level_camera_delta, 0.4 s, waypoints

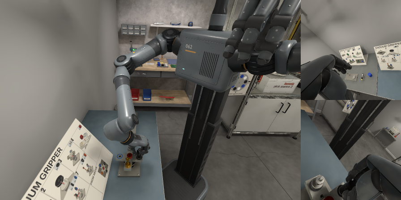R -31 586 477, 0 100 -1, 91 0 41, 18, tips 17 29 124, 25 64 125, 6 63 125, -13 40 67. L 178 41 262, 0 100 0, 74 0 67, 96, tips 17 13 122, 29 -106 123, 6 -107 125, -18 -107 121. Base. Camera 700, 2 51 86, 100 -4 0

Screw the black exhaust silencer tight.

R500499500501451501483t500511497i499492498m500495498r500500497 L501500500500500500500 B500500500
